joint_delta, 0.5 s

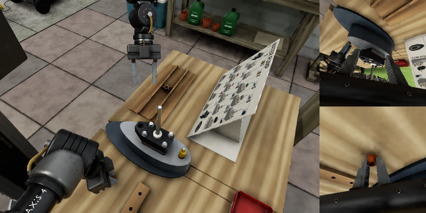R joints 69 1 -105 100 -66 -38 141, 411 43 825, 23 21 -95, -67 74 0, 16. L joints 66 84 -84 125 -41 5 62, 403 346 980, 27 -57 -78, 91 42 0, 54. Torso joints 807. Base. Camera 602 -128 1468, -18 61 -77, 94 34 5

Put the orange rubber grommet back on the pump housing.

R522494514527464513543484 L498500499499502499498500 T501 B500500500
